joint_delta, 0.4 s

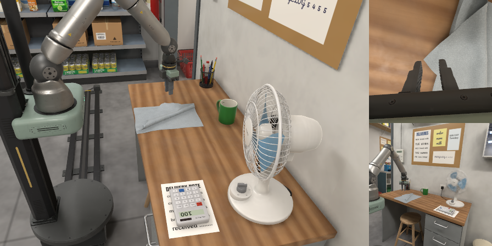R joints -19 37 -8 104 7 40 -10, 542 112 75, 0 0 -100, 28 -96 0, 27. Torso joints 471. Base. Camera 279 -1102 709, 23 80 -55, 97 -25 4

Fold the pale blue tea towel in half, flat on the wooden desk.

R499506501505503488503500 B500500500
